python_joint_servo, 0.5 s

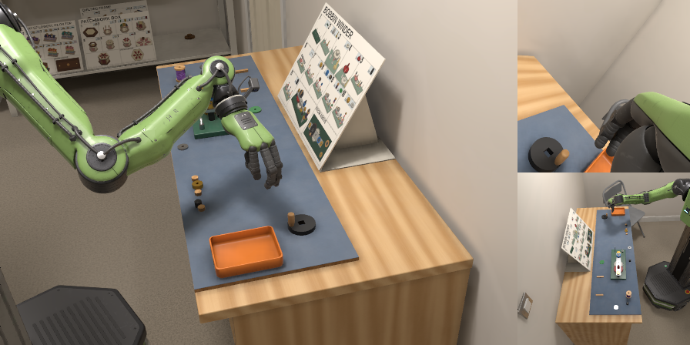R joints 13 50 101 -114 81, 420 -550 124, -4 -19 -98, -6 -98 20, 38, tips 15 20 125, 24 74 126, 6 73 125, -10 40 66. Torso joints 700. Base. Camera -130 -1350 780, 46 69 -55, 80 -59 -6
arm.servo_j([0.222, 0.867, 1.771, -1.988, 1.421])
arm.gripper.move(0.038)
arm.move_thumb(0.015, 0.020, 0.125)
arm.move_index(0.024, 0.074, 0.126)
arm.move_middle(0.006, 0.073, 0.125)
arm.move_ring(-0.010, 0.040, 0.066)
torso.move(0.700)
base.move(0.000, 0.000, 0.000)

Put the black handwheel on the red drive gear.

arm.servo_j([0.313, 0.831, 1.618, -1.977, 1.456])
arm.gripper.move(0.069)
arm.move_thumb(0.015, 0.003, 0.125)
arm.move_index(0.024, 0.091, 0.126)
arm.move_middle(0.006, 0.091, 0.125)
arm.move_ring(-0.010, 0.041, 0.065)
